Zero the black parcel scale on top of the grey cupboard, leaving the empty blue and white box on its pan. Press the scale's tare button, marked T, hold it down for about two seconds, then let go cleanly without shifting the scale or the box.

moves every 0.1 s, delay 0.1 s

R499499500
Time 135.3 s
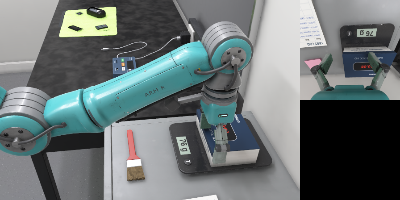C537 R532620368500600500489500599096

R498498500500500499500
R495498500500500497500
R492498499501500495500
R490499499501500494500
R487499498501500493500
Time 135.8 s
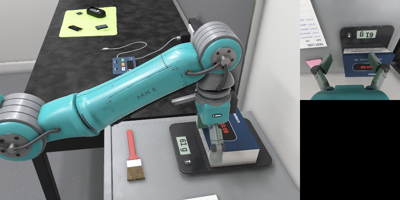C537 R530620367505600501489500599096

R485499499501500494474
R486500498501500495500
R488502498500500496460
R490503498500500497472
R493504499500500498463
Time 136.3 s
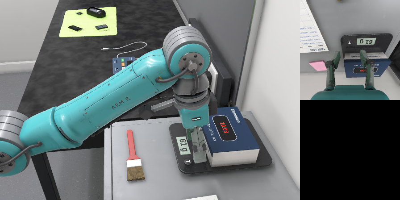C537 R523621367516599502489500599048

R495504499500500499500
R497504500500500500463
R498503500500500500500
R499503500
hold
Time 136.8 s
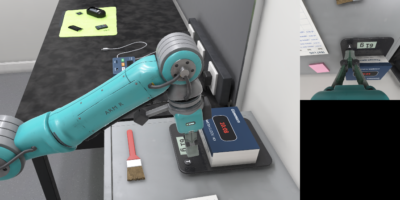C537 R521624366517599502489500599000

R499500500
hold
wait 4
R498498499
hold
R499498500
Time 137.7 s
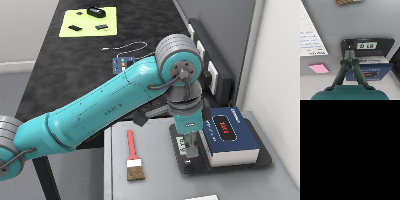C537 R521624366517599502489500599000

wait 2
R499502499
R500505499
R500507500
R499507500
R499505500
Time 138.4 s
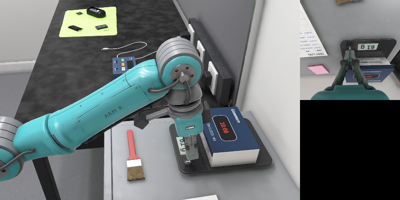C537 R521626366517599502489500599000

R499503500
R500502500
R500502500
R499502499
R499501499
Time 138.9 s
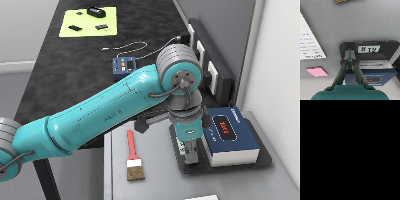C537 R522629366517599502489500599000

R499500499
R499500500
hold
hold
hold
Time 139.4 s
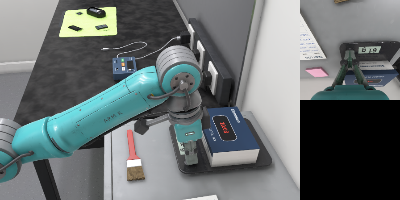C537 R521630366517599502489500599000

hold
hold
hold
hold
hold
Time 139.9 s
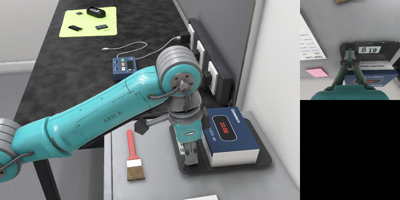C537 R521630366517599502489500599000

hold
hold
hold
hold
hold
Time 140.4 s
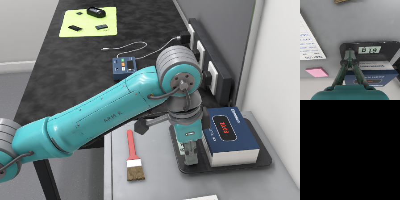C537 R521630366517599502489500599000

hold
hold
hold
hold
hold
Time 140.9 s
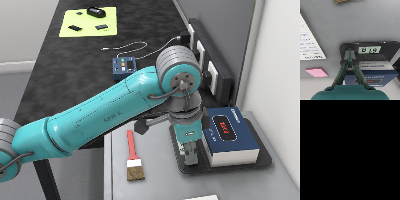C537 R521630366517599502489500599000

hold
hold
R499498500
R499495499
R499492499
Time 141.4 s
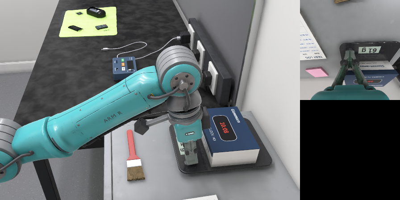C537 R521630366517599502489500599000

R500489500
R500488500
R499490500
R499492500
R499494500
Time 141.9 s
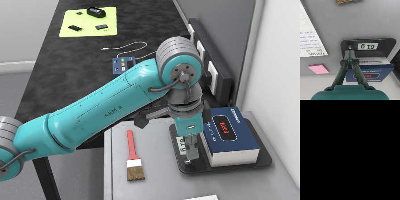C537 R521625366517599502489500599000

hold
hold
hold
hold
hold
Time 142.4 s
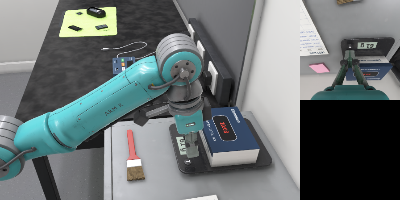C537 R521624366517599502489500599000

hold
hold
hold
hold
hold
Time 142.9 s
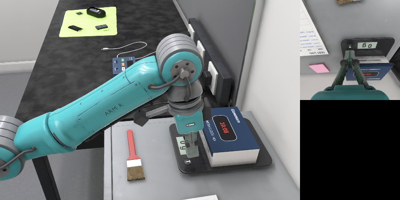C537 R521624366517599502489500599000

hold
hold
hold
hold
hold
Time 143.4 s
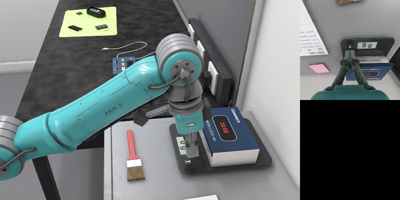C537 R521624366517599502489500599000

hold
hold
hold
R499495500500500499520
R498491500501500497540
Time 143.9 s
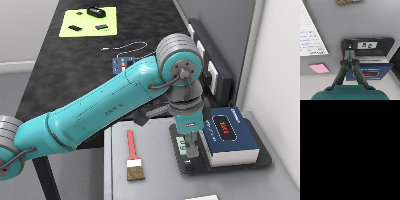C537 R521624366517599502489500599000

R497487499501500496540
R498484498500500495540
R498480499501500493540
R497477499501500492540
R497476499501500492540
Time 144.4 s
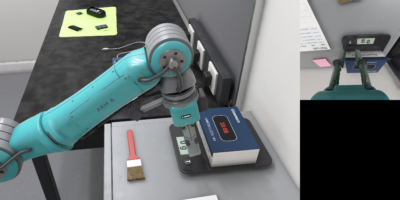C537 R521617366526597503489500599039

R498478500501500493539
R498481500501500494500
R497483500501500494500
R498487500500500496500
R499492500500500498500
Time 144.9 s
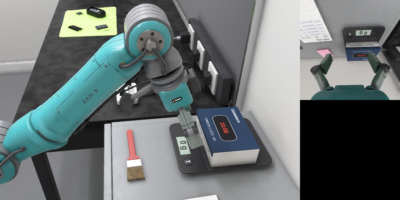C537 R520606366538592505489500599096

R499495500
R499498499500500499500
hold
hold
hold
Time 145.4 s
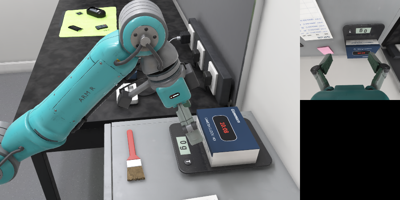C537 R520604366540591504489500599096

hold
hold
hold
hold
hold
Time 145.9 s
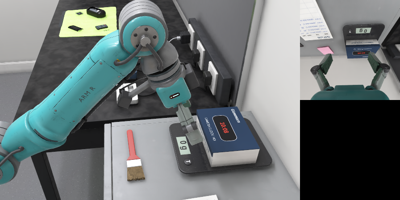C537 R520604366540591504489500599096

hold
hold
hold
hold
hold
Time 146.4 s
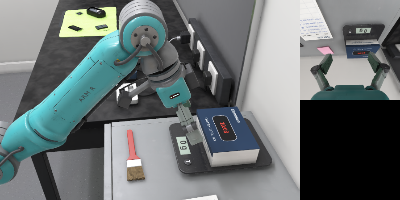C537 R520604366540591504489500599096

hold
hold
hold
hold
hold
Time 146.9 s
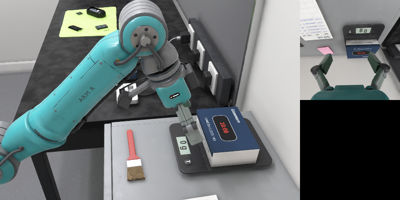C537 R520604366540591504489500599096

done
